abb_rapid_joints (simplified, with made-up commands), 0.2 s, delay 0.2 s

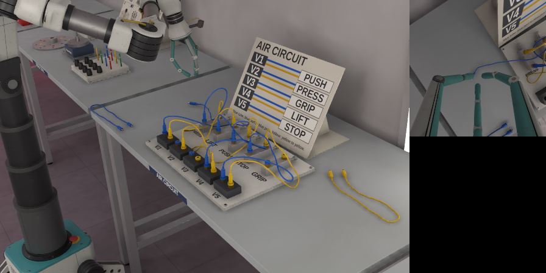R joints 58 43 -67 104 54 -96 -145, 610 -246 136, 16 -14 -98, -93 -35 -11, 23, tips 0 -18 199, 15 9 199, -15 9 200. Torso joints 519. Base. Camera -545 -1766 902, 54 69 -48, 76 -64 -7
MoveAbsJ [57.6,42.6,-67.5,104.3,54.4,-96.4,-145.4], v10, fine, tool0;
g_MoveTo 22.8;
Set_thumb [0.0,-17.7,199.3];
Set_index [15.3,8.8,199.2];
Set_middle [-15.4,9.1,199.5];
Set_torso [518.7];
Set_base [0.0,0.0,0.0];

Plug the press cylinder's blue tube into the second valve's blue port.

MoveAbsJ [56.6,39.5,-61.4,92.7,64.9,-93.5,-141.7], v300, fine, tool0;
g_MoveTo 22.3;
Set_thumb [0.0,-17.7,198.5];
Set_index [15.2,9.1,199.2];
Set_middle [-15.4,9.0,199.6];
Set_base [0.0,0.1,0.0];
